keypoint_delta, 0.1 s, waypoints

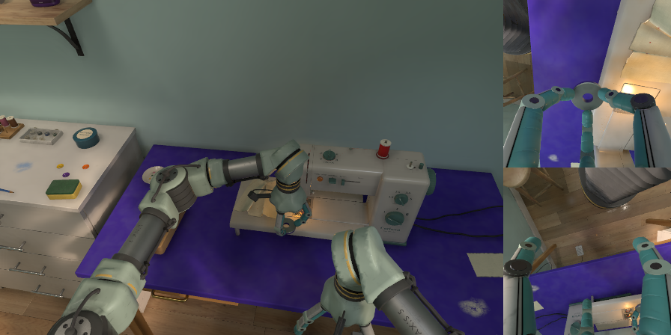R 137 697 296, 0 100 0, -56 0 83, 142, tips 0 -82 147, 71 41 147, -71 41 147. L 58 787 619, 0 100 0, -50 0 87, 38, tips 0 27 144, 24 -16 145, -22 -12 144. Camera 1675, -4 68 73, 100 5 0

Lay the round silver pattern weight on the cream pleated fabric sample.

R500500500501500499501500499 L462496528509501487491501512t500485494i481513490m517509491
